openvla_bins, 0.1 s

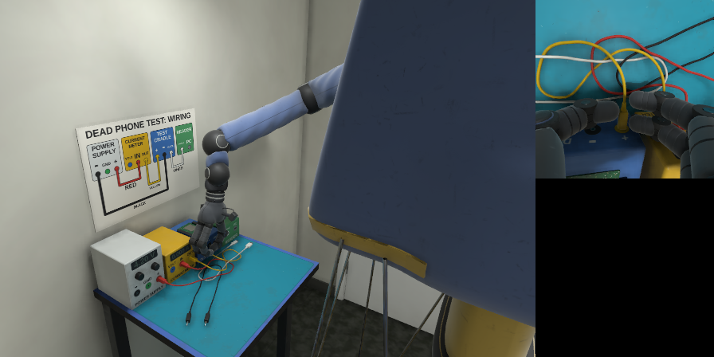R -192 242 1079, -13 98 17, -48 9 -87, 10, tips 0 -18 159, 15 14 160, -15 16 160. Camera 660, 1 -93 -35

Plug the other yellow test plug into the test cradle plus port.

130 124 127 128 128 128 34 128 128 128 128 128 128 128 128 128
